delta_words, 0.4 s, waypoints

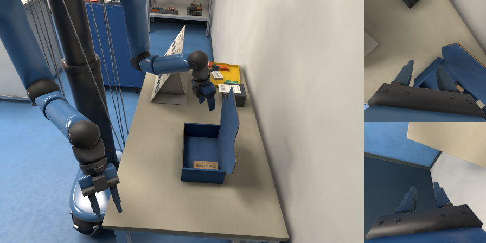R -164 645 338, 28 82 -50, 88 0 48, 44. L 145 642 841, 27 96 11, 57 -7 -82, 59. Base. Camera 1677, 4 67 75, 100 -6 0

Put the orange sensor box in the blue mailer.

R right 0 L right 21 up 45 away 149 ccw 19 tipright 3 B500500500
